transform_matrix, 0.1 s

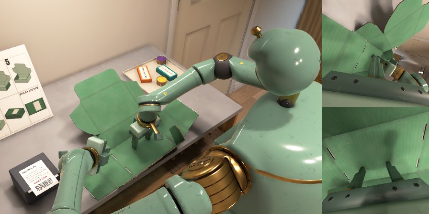R 478 54 16, 13 1 -99, -5 100 0, 60. L 473 217 94, 36 -74 -58, 25 -52 82, 0. Base. Camera -131 626 954, 50 -55 -67, -68 -73 8
right matrix: -0.990 -0.049 0.132 0.478 -0.049 0.999 0.007 0.054 -0.133 0.000 -0.991 0.016; gripper: 0.060
left matrix: 0.902 0.246 0.355 0.473 0.432 -0.521 -0.736 0.217 0.004 0.817 -0.577 0.094; gripper: 0.000
base: 0.000 0.000 0.000

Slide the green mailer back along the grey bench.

right matrix: -0.990 -0.051 0.135 0.471 -0.050 0.999 0.008 0.044 -0.136 0.001 -0.991 0.010
left matrix: 0.902 0.246 0.355 0.474 0.432 -0.521 -0.736 0.217 0.004 0.817 -0.576 0.094
